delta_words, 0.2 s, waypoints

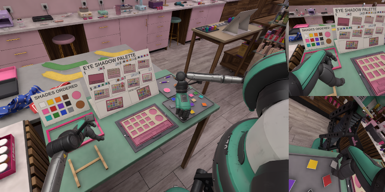R 232 632 566, 0 100 0, 12 0 -99, 16, tips 15 25 124, 15 69 125, 6 44 74, -10 40 66, -22 39 60. L -189 551 391, 46 82 34, 60 0 -80, 45, tips 15 -6 124, 15 -87 126, 6 -44 74, -10 -40 66, -22 -39 59. Base. Camera 658, 2 66 75, 100 -3 0

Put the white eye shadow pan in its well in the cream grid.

R down 4 close 1t500500500i500500500m500500500r500500499l501500499 L right 0t500500500i500500500m500500500r500500500l500500500
